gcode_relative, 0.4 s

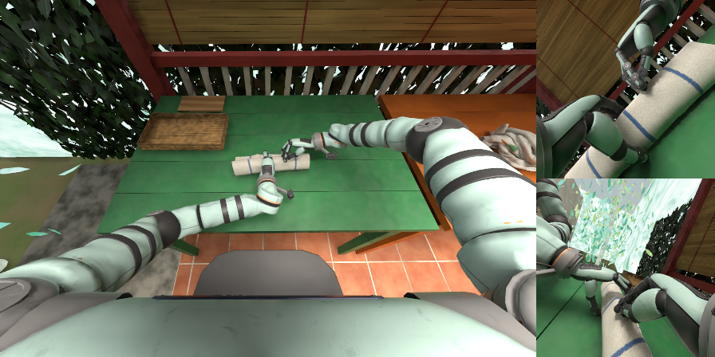R 503 -65 71, -32 54 -78, 35 83 44, 0, tips 11 43 101, 18 37 103, 3 41 103. L 503 1 35, 61 4 -79, -79 -6 -62, 60, tips 13 -3 105, 18 -75 105, 3 -75 106. Base. Head 0 55. Camera 100 0 607, 51 0 -86, 0 -100 0

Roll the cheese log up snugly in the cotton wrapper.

T2 G91 G1 X-0.1 Y0.1 Z-0.2 A0.0 B0.0 C0.0 S53.2
T2 M100 (thumb) 0.0 -6.1 0.1
T2 M100 (index) 0.0 -2.5 0.0
T2 M100 (middle) 0.0 -3.0 -0.9
